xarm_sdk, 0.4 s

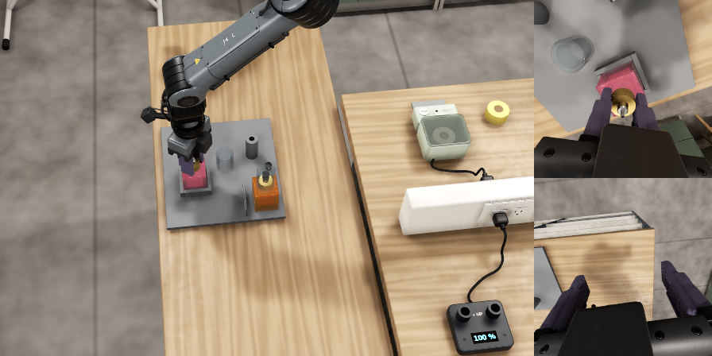R 463 17 260, 0 0 -100, 0 -100 0, 94. L 415 441 89, 0 0 -100, 65 76 0, 29. Base. Camera 491 1451 1474, -13 -56 -82, -98 21 1
right.set_servo_cartesian([463.3, 16.5, 260.5, 180.0, 0.0, 0.0])
right.set_gripper_position(850)
left.set_servo_cartesian([414.9, 441.4, 89.0, -179.9, 0.1, 139.4])
left.set_gripper_position(264)
base.move(0.0, 0.0, 0.0)

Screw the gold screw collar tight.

right.set_servo_cartesian([463.0, 16.5, 260.4, 180.0, 0.0, 0.0])
left.set_servo_cartesian([414.2, 441.9, 88.8, -179.9, 0.0, 112.2])
left.set_gripper_position(208)
base.move(-0.1, 0.1, 0.0)
